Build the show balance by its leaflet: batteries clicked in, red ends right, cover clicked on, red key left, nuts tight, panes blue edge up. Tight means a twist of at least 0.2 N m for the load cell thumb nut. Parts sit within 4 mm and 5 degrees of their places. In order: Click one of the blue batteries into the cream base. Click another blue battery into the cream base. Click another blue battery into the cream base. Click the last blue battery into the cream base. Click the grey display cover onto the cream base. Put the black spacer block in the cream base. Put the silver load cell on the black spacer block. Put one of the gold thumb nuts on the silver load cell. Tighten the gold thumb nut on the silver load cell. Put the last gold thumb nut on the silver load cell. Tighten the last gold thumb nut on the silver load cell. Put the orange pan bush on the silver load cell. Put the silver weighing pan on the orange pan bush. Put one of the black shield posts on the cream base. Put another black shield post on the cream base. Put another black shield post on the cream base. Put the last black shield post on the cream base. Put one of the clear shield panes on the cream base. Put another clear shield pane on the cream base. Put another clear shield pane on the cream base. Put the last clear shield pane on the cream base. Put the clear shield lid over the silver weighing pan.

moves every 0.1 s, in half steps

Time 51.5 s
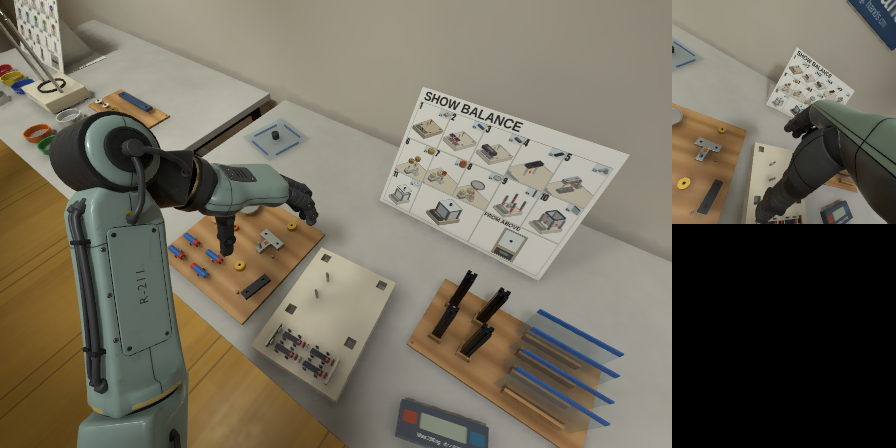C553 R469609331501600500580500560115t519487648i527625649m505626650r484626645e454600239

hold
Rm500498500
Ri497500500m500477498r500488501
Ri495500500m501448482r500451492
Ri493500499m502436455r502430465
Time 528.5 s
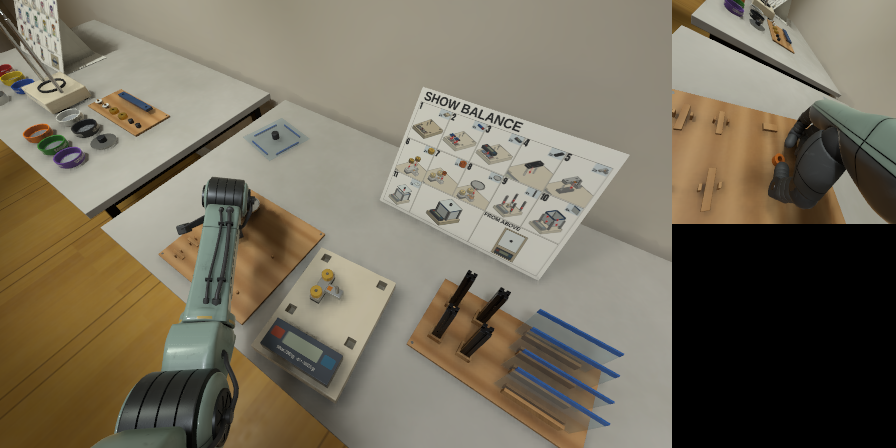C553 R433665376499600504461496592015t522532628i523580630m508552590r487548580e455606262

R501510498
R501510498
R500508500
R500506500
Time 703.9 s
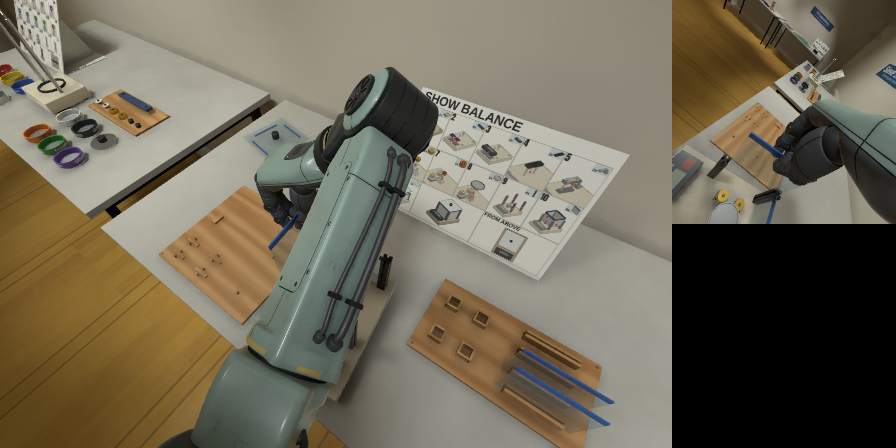C553 R483604332497600507413494549000t520546648i531564650m509562649r486552568e479570241

R498504499500492500500
R500506500500494500500
R500506500
R501506498
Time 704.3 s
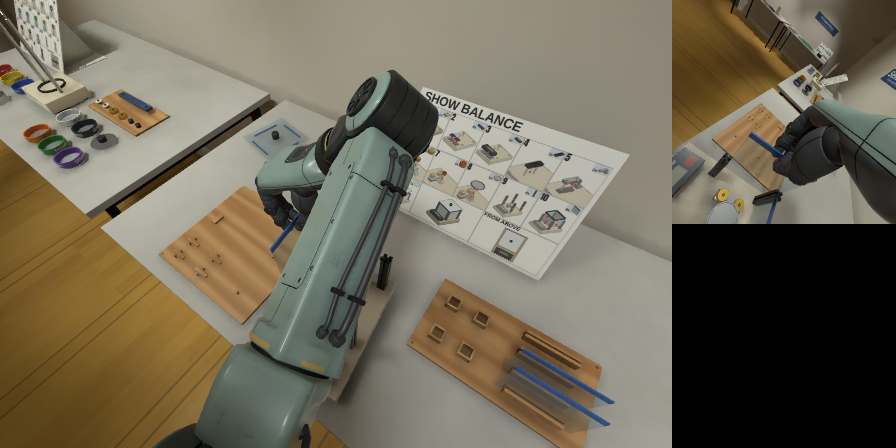C553 R483605332496600507411494546000t520546648i531564650m509562649r486552568e479569242

R499506497
R498506499
hold
R500502500
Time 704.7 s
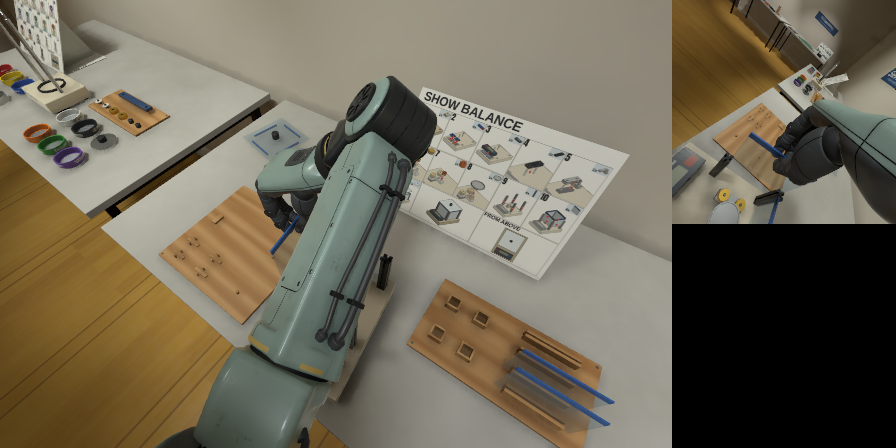C553 R482606331496600507411494546000t520546648i531564650m509562649r486552568e479569242

hold
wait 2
R500498500500498500500
R501498498
hold
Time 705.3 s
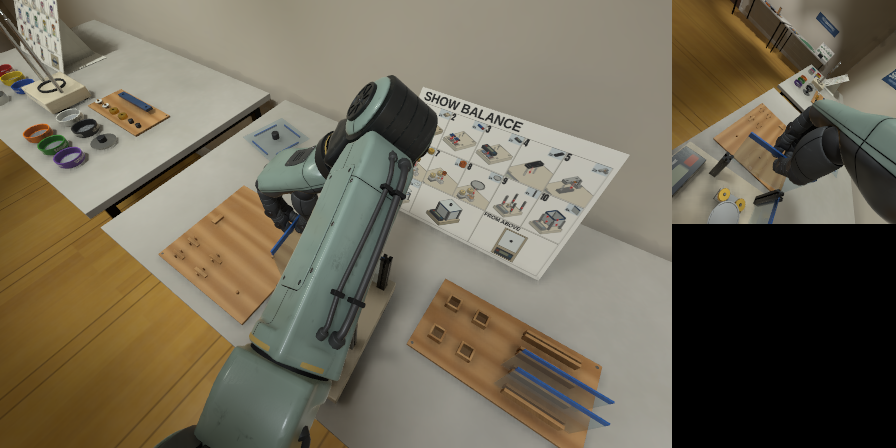C553 R483606331496600507411494545000t520546648i531564650m509562649r486552568e479569242

R501500498
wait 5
R500500500
R500502500
R500504500
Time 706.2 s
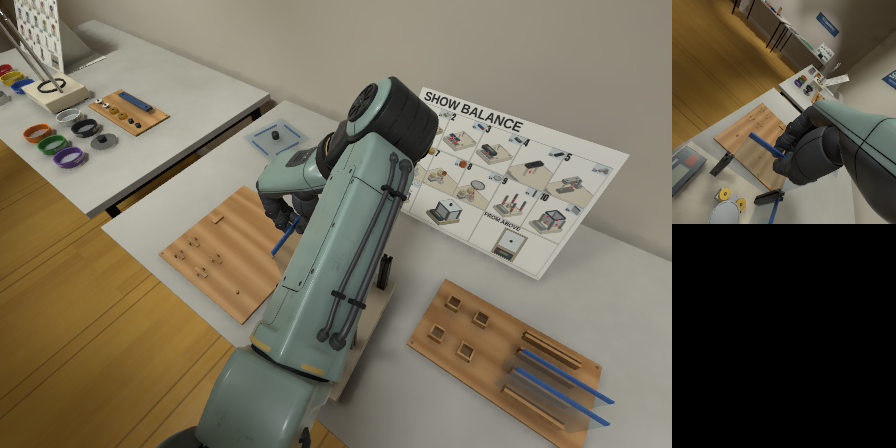C553 R483606331496600507411494545000t520546648i531564650m509562649r486552568e479569242

R500504500
hold
R500502500
hold
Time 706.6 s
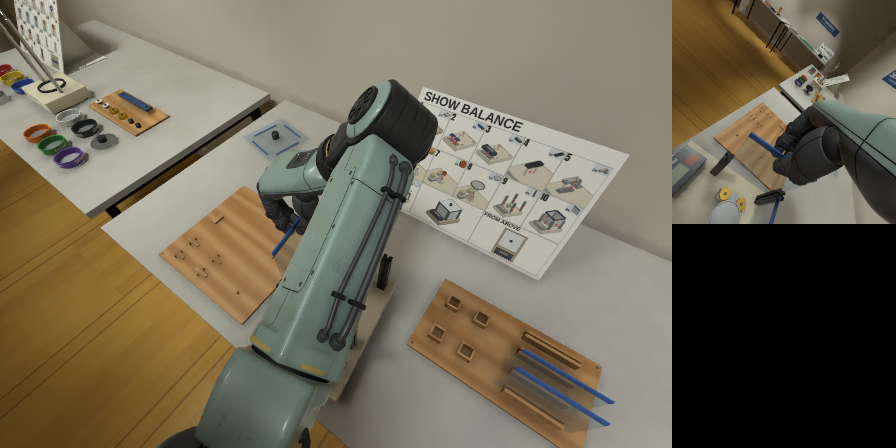C553 R483607331496600507411494545000t520546648i531564650m509562649r486552568e479569242

R499502497
R499502497
hold
R500502500
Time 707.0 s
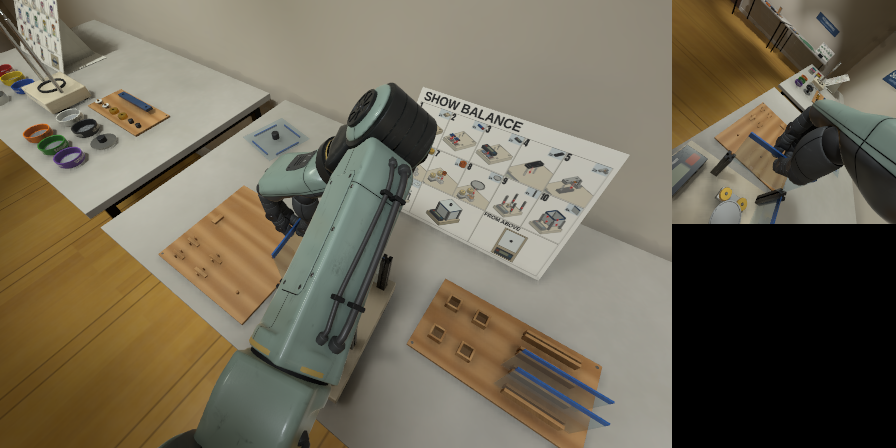C553 R483608331496600507411494545000t520546648i531564650m509562649r486552568e479570241

hold
R500502500
R500502500
R498504499
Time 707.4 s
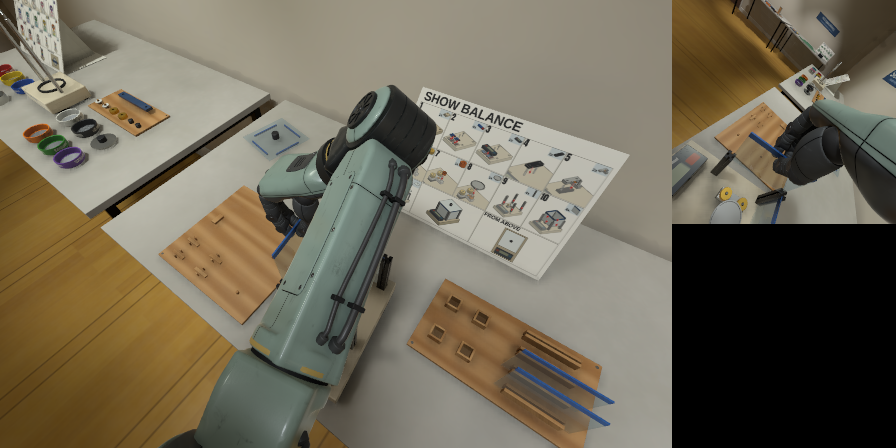C553 R483608331496600507411494545000t520546648i531564650m509562649r486552568e479570241

R498504499
R500502500
R500502500
R500502500
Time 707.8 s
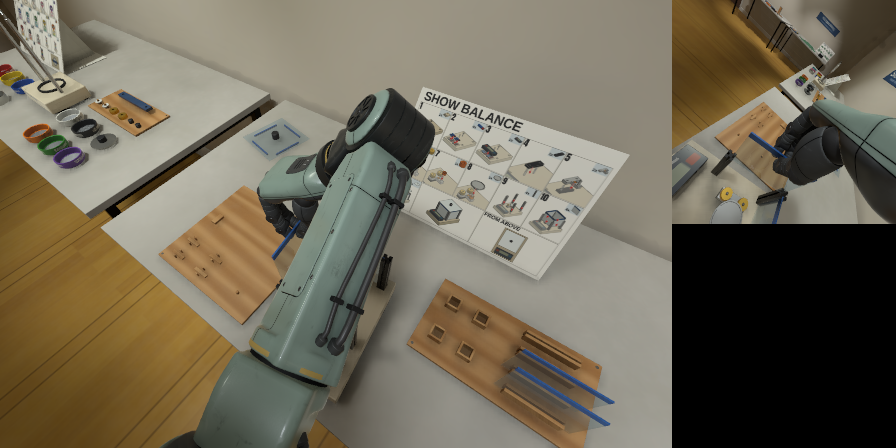C553 R483609331496600507411494545000t520546648i531564650m509562649r486552568e479570241

R500504500
hold
hold
hold
R502502501
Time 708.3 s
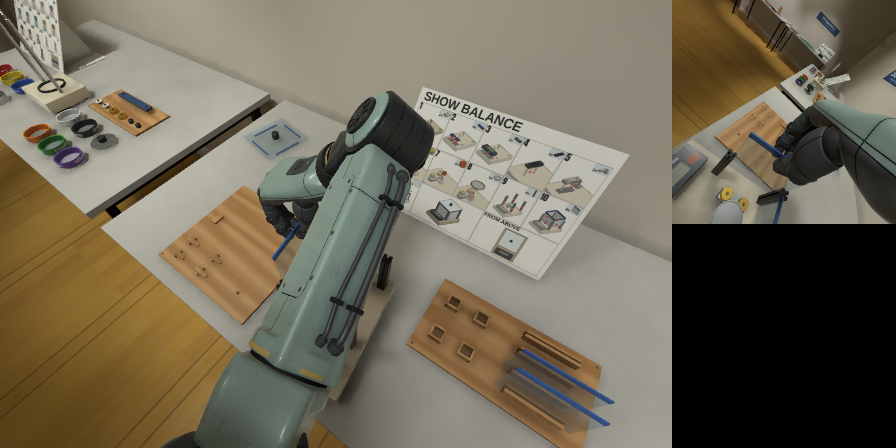C553 R482610331496600507411494545000t520546648i531564650m509562649r486552568e479570241

R502506501497500501500
R502508504
R502510504497498501500
R501510503497498501500
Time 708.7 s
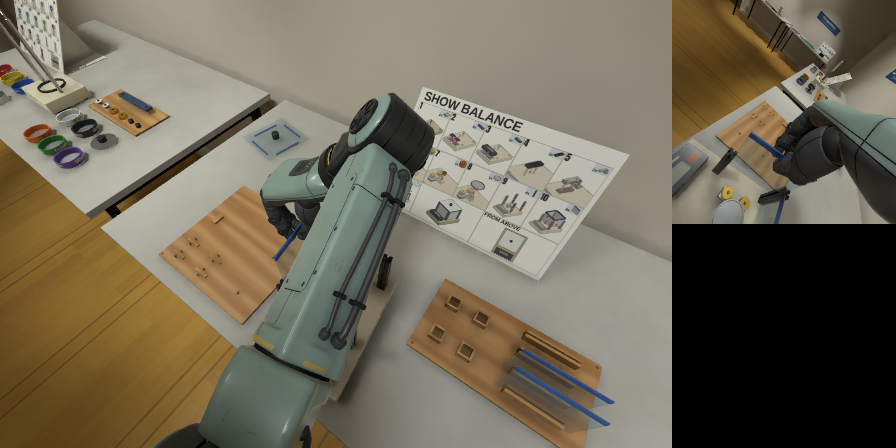C553 R483612332496600505411494545000t520546648i531564650m509562649r486552568e479569242

R501510503497500501500
R502510504497502501500
R503510502496500502500
R502508501
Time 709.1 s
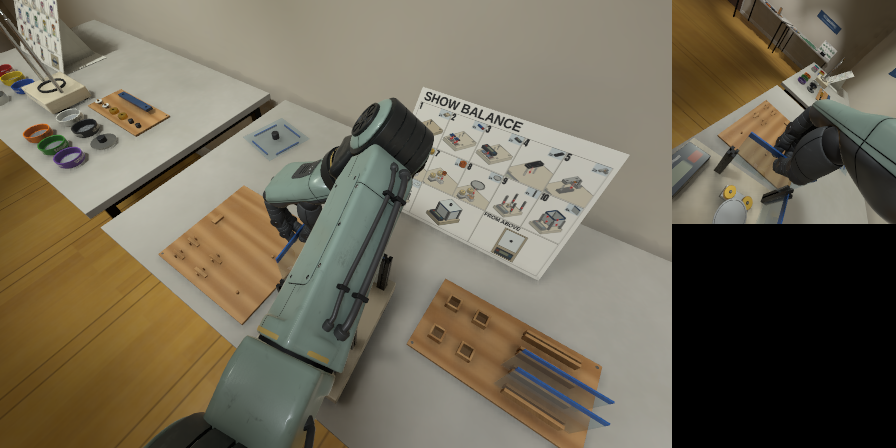C553 R483614332495600502411494545000t520546648i531564650m509562649r486552568e480568244

R500510500
R498510499
R500510500
R500510500
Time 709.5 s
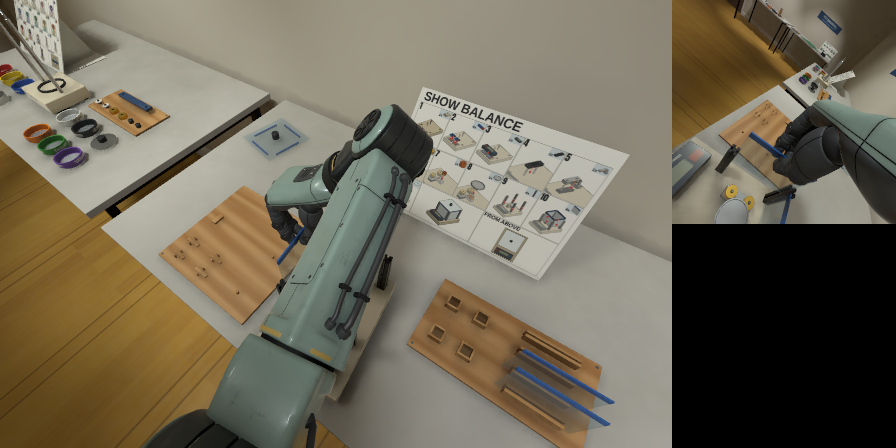C553 R483616332494600502411494545000t520546648i531564650m509562649r486552568e480568244

R500510500
R500512500
R500510500
R500510500
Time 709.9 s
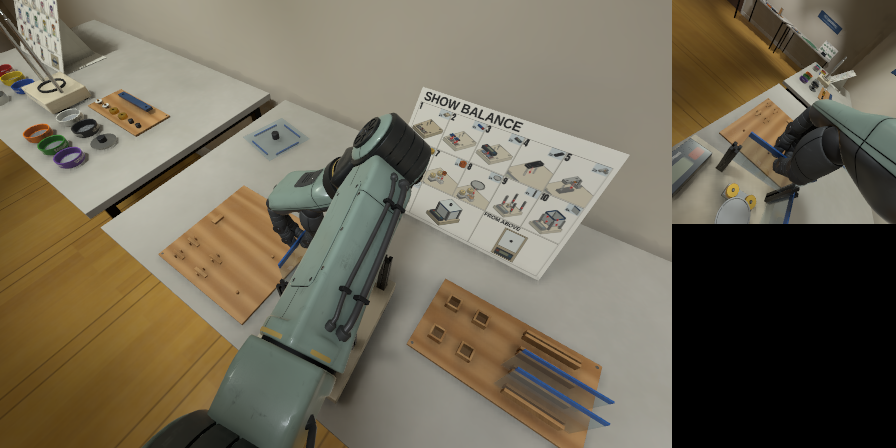C553 R483619332494600502411494545000t520546648i531564650m509562649r486552568e480568244

R500510500
R500510500
R500510500
R501510498
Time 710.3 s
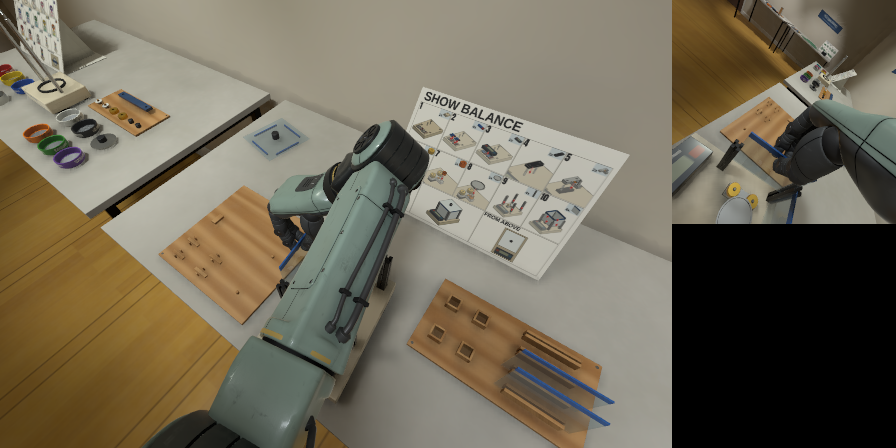C553 R483621332494600502411494545000t520546648i531564650m509562649r486552568e480568244

R501510498
R500510500
R500510500
R500510500
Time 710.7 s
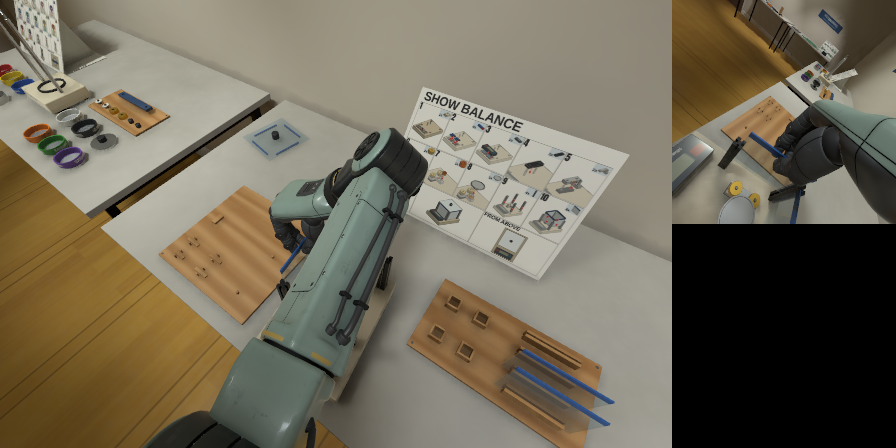C553 R483624332494600502411494545000t520546648i531564650m509562649r486552568e480568244

R500512500
R500512500
R500510500
R500508500
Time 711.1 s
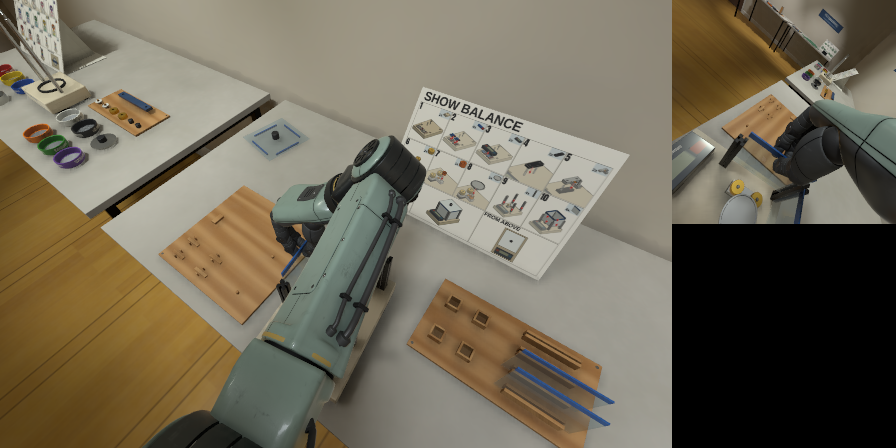C553 R483626332494600502411494545000t520546648i531564650m509562649r486552568e480568244

R500510500
R500510500
R501510498
R501510498
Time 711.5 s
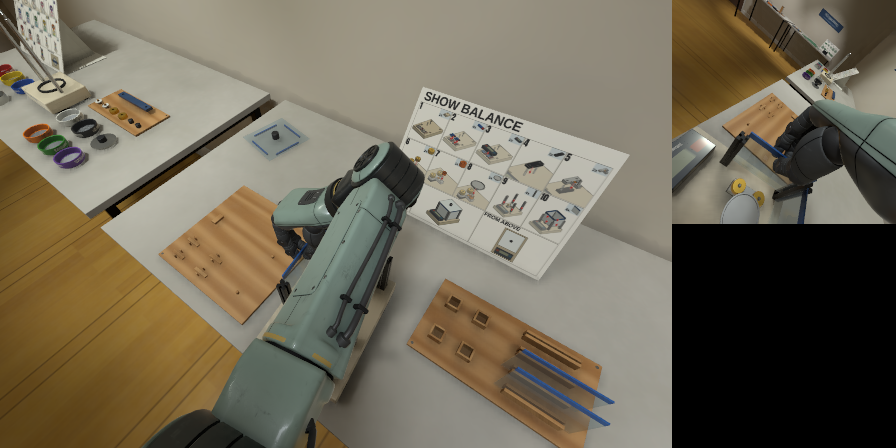C553 R483629332494600502411494545000t520546648i531564650m509562649r486552568e480568244

R500510500
R500510500
R500510500
R500510500
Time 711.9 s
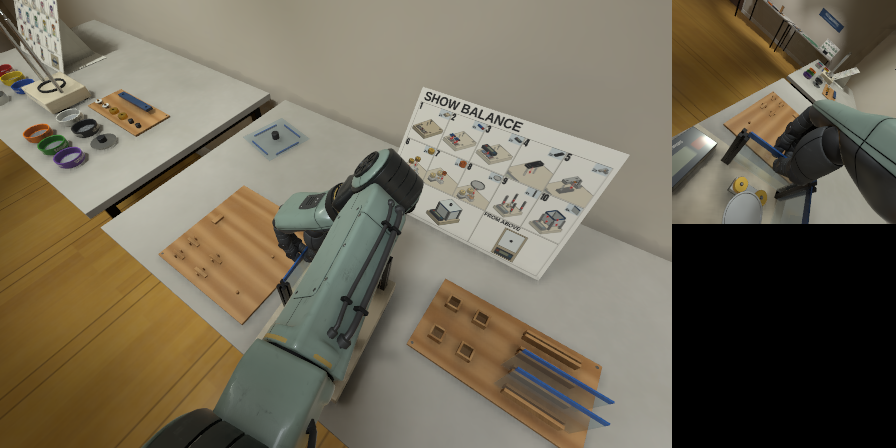C553 R483631332494600502411494545000t520546648i531564650m509562649r486552568e480568244

R500510500
R500510500
R500508500
R500506500
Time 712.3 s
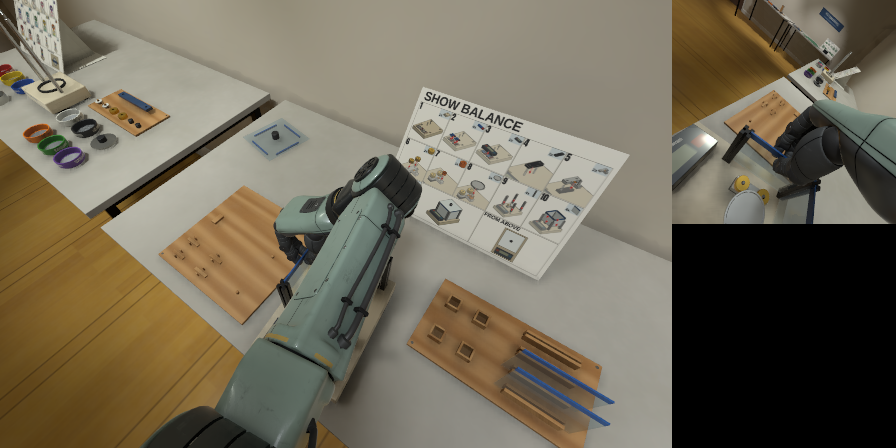C553 R483633332494600502411494545000t520546648i531564650m509562649r486552568e480568245

R500506500
R500506500
R501504498
R501502498
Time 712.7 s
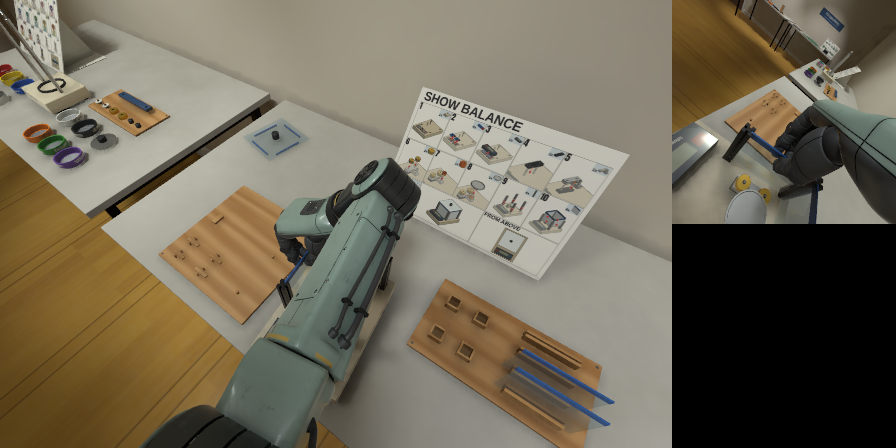C553 R483635332494600502411494545000t520546648i531564650m509562649r486552568e480568245

R500502500
R500504500
R498504499
R498504499
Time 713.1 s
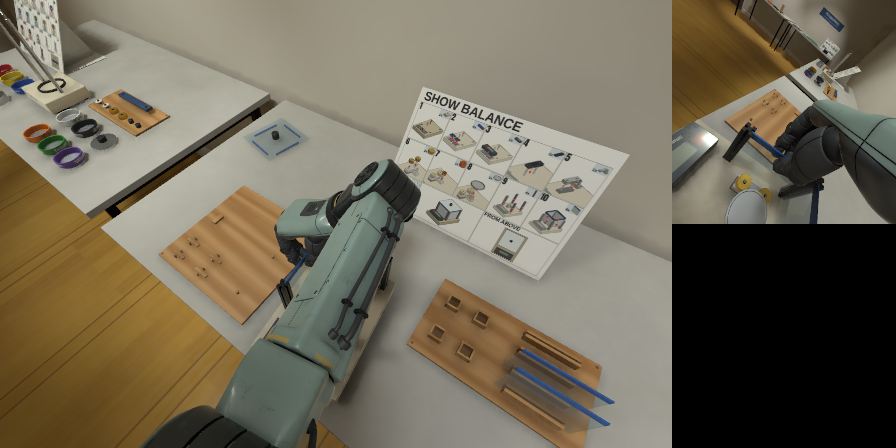C553 R483635332495600502411494545000t520546648i531564650m509562649r486552568e480568245

R500506500
R500500500
hold
hold
hold
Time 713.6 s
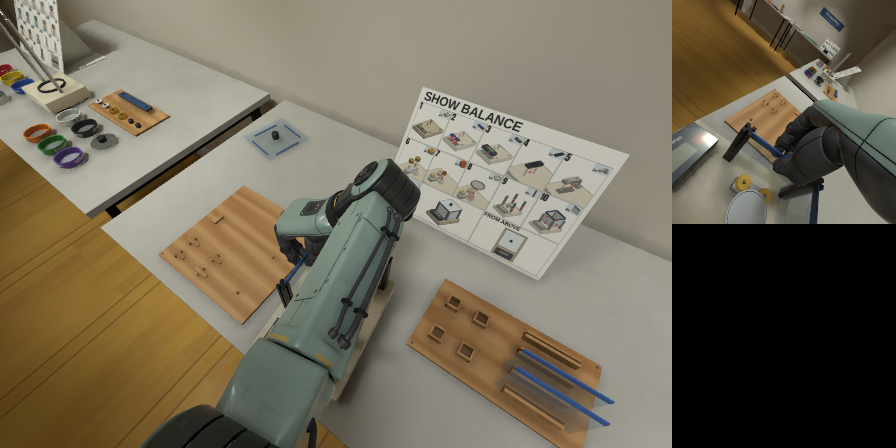C553 R483635332494600502411494545000t520546648i531564650m509562649r486552568e480568245

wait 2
Rt501509497i499497499m499495498
Rt499500500i500499500m500499500
Rt500499500i500501500m500501500
hold
Rt500500499i500501500m500501500
Rt500499500i500502500m500501500
Rt500495500i500506500m500506500r500500501
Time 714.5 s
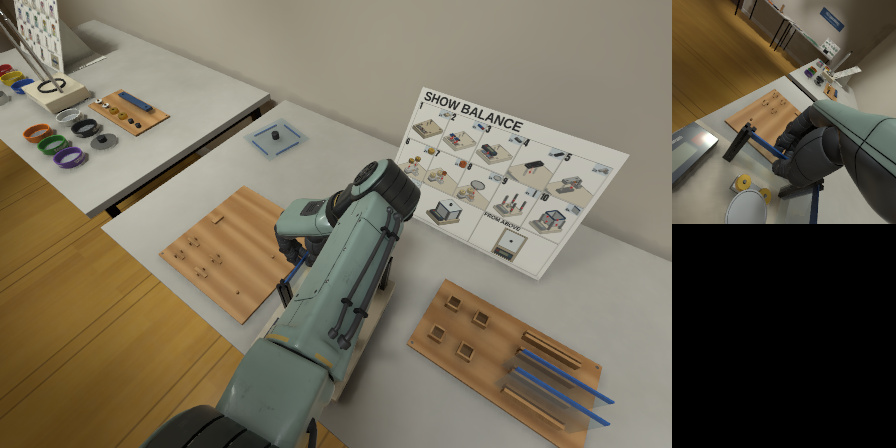C553 R483635332495600502411494545002t520544648i531566650m509564650r486552568e480568245

Rt500491500i500509499m500511499r500498505
Rt500494500i500507500m500509500r500499506
Rt500498500r500499506
Rr500499506
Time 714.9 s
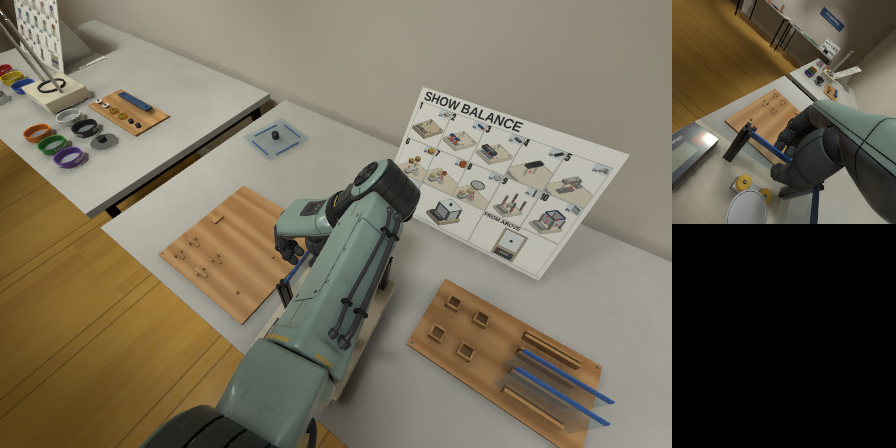C553 R483635332495600502411494545018t520537648i531574650m509574649r486551573e480568245

Rr500498505
Rm499500500r500498504
hold
hold
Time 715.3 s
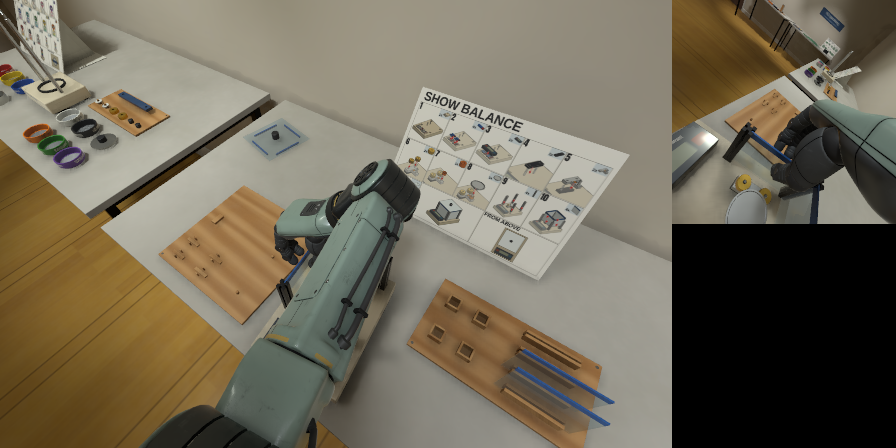C553 R483635332495600502411494545018t520538648i531574650m508574650r487548579e480568245

R500496500
R500490500
R500486500
R501482498
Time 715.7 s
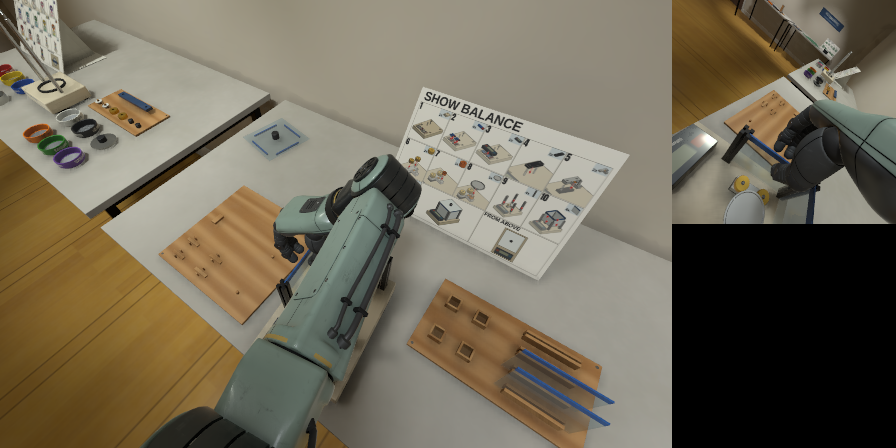C553 R483633332495600502411494545018t520538648i531574650m508574650r487548579e480568245

R501476498
R500472500
R500470500
R500474500
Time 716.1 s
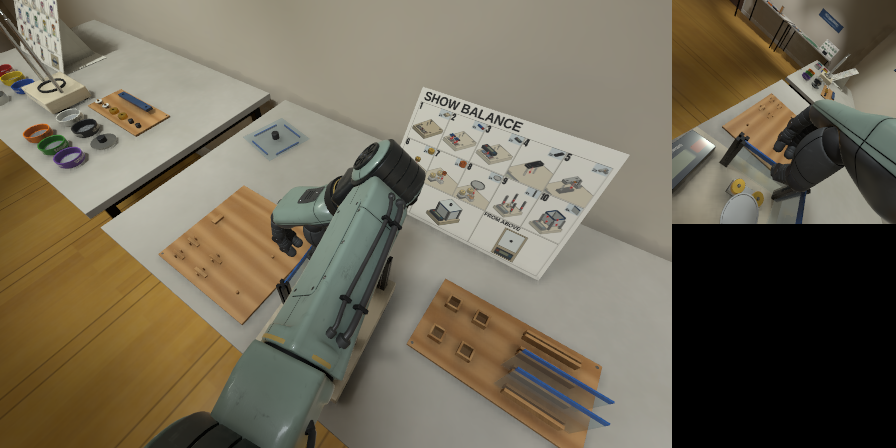C553 R483627332495600502411494545018t520538648i531574650m508574650r487548579e480568244

R500484500
hold
hold
hold
R506500499500504500500
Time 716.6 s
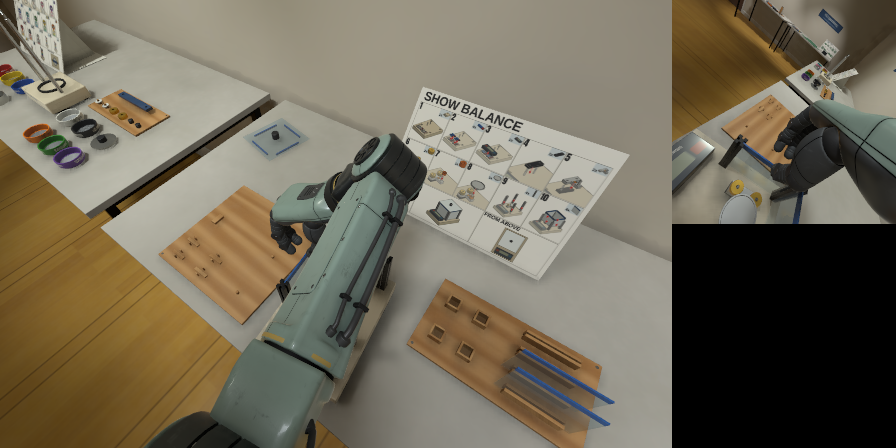C553 R483625332495600502411494545018t520538648i531574650m508574650r487548579e480568244

R512498493500510500500
R519498489500516500500
R525500487500520500500
R531500484498524499500
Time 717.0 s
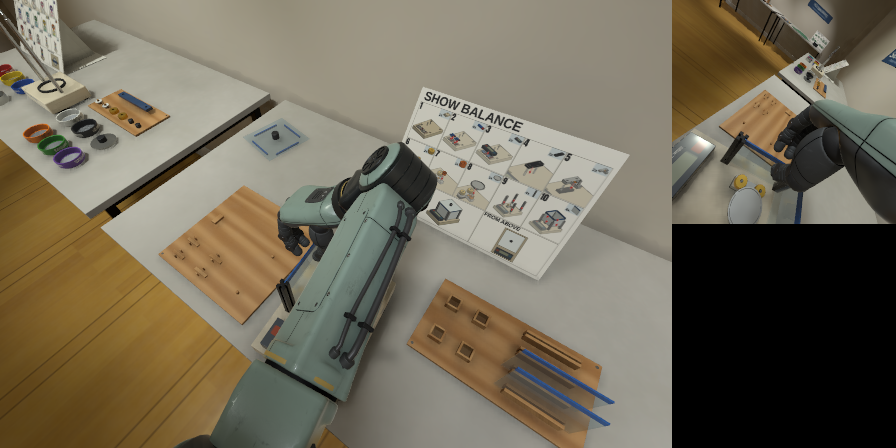C553 R487625330495600503416494555018t520538648i531574650m508574650r487548579e480570240

R537498483498528499500
R539498480500530500500
R539498480500530500500
R539498480498530499500
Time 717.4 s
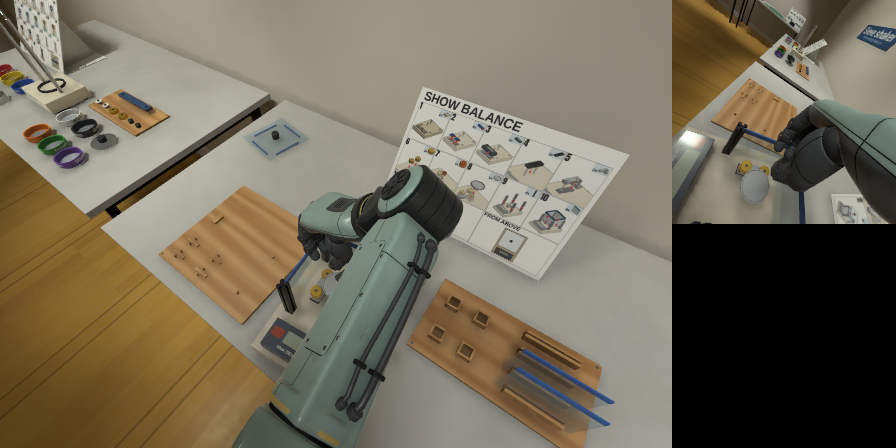C553 R496625326495600503431495572018t520538648i531574650m508574650r487548579e479573232

R539498480498532499500
R538498482498532499500
R538498482498530499500
R538498482498530499500
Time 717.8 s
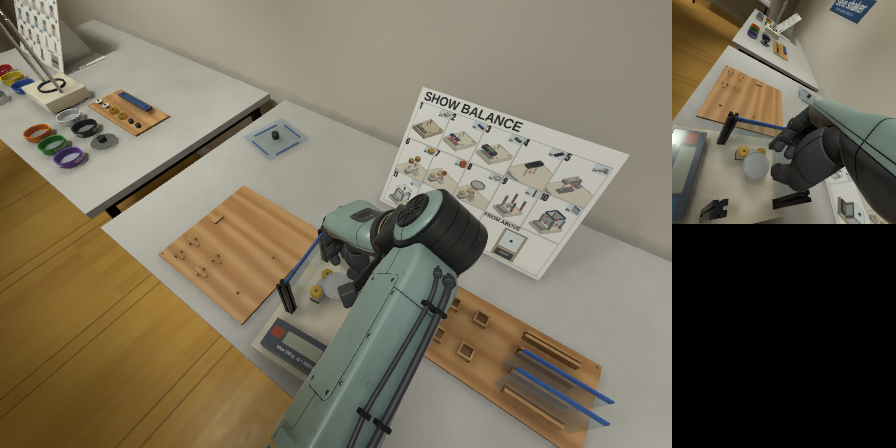C553 R505624322496600503450496586018t520538648i531574650m508574650r487548579e478576226

R538498482498530499500
R539498480499530497500
R539500480499530497500
R539500480498530499500
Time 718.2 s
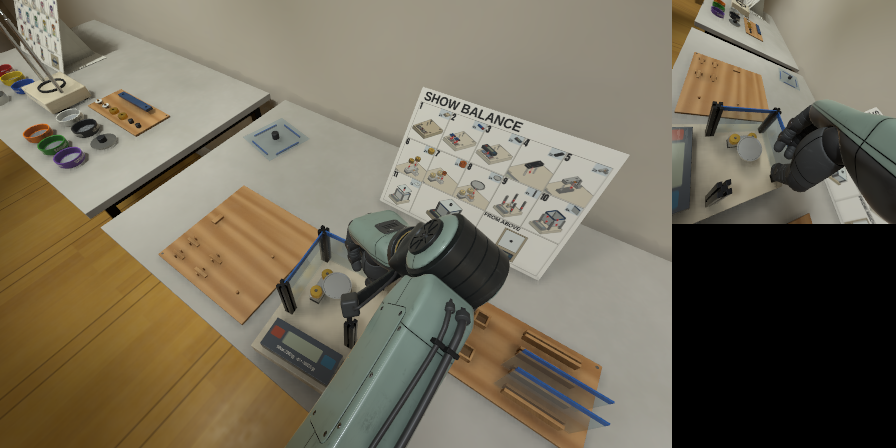C553 R513624317498600503472497596018t520538648i531574650m508574650r487548579e476578221

R538498482498530499500
R538500482498530499500
R538500482498530499500
R538498482499530497500
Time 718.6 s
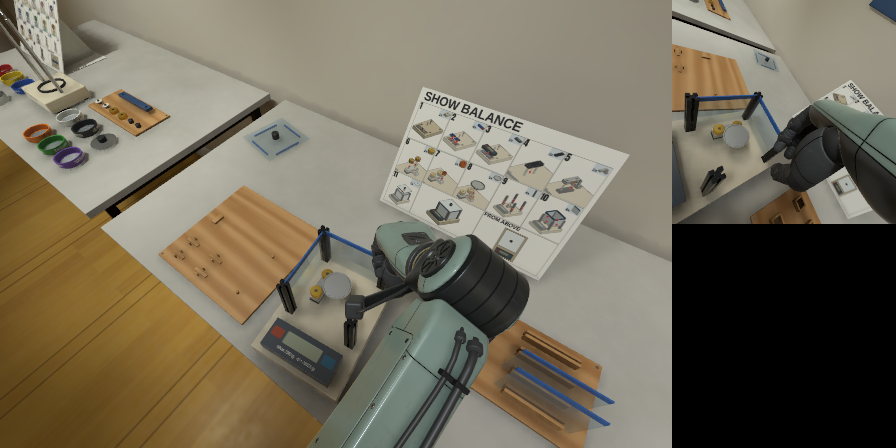C553 R522623313498600502495498600018t520538648i531574650m508574650r487548579e475579217

R539498480498530499500
R538498482498530499500
R536498480498530499500
R538498482499532497500
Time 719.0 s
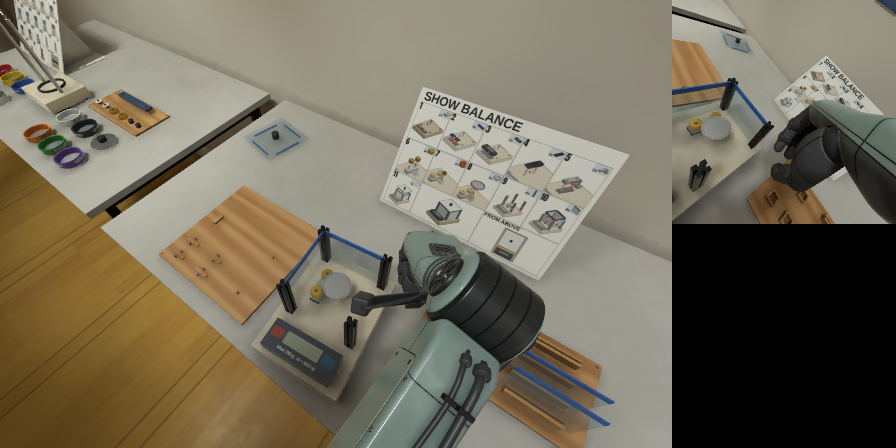C553 R529623309499600501515499599018t520538648i531574650m508574650r487548579e474579214

R538498482499532497500
R538500482498530499500
R538498482498530499500
R540496483498530499500
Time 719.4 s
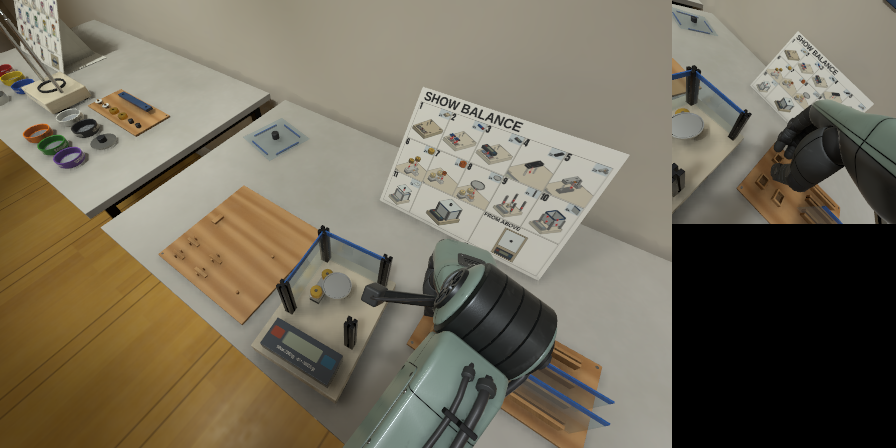C553 R539623305500600501541499591018t520538648i531574650m508574650r487548579e473580213

R541498481498528499500
R543500480498526499500
R546504477498520499500
R553508472499510497500
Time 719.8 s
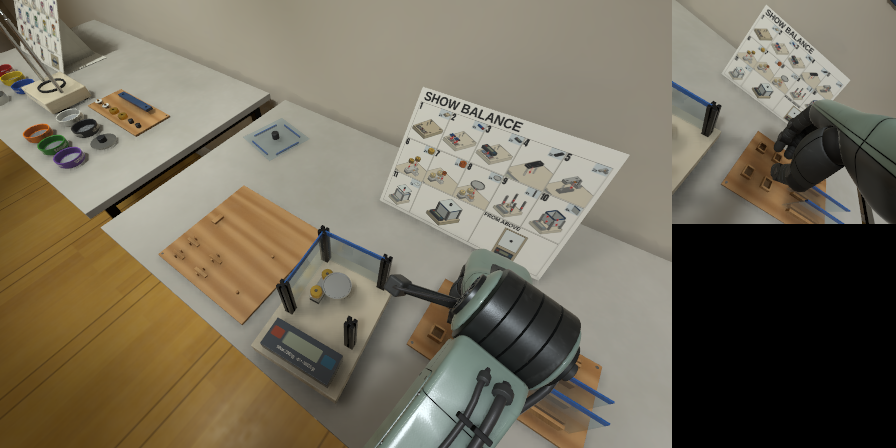C553 R549623300500600500558500581018t520538648i531574650m508574650r487548579e475579213

R560514469
R563514469
R564514470500500500500
R562514471
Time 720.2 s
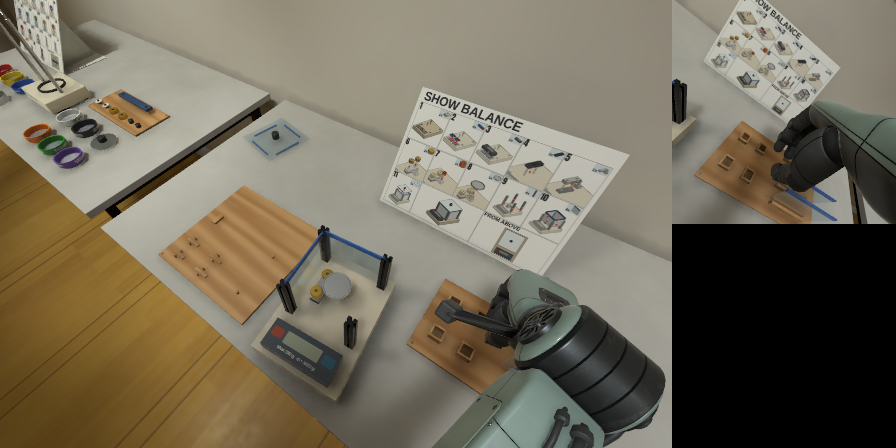C553 R563626293500600500559500581018t520538648i531574650m508574650r487548579e481578214

R563514469
R563516469
R563514469
R563512469
